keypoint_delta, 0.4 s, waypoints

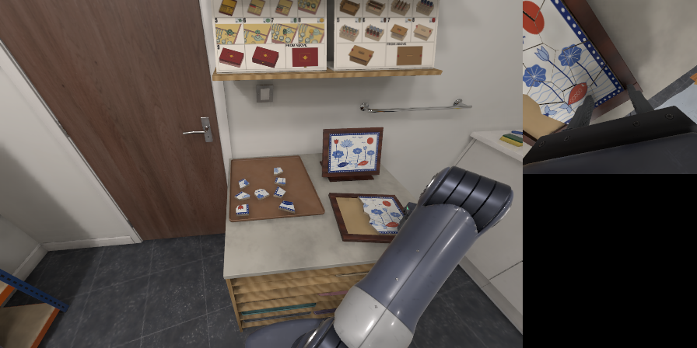R 573 633 432, 0 100 0, 93 0 -36, 62. Base. Camera 1492, 0 63 77, 100 0 0

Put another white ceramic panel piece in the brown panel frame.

R500469501 B500500500
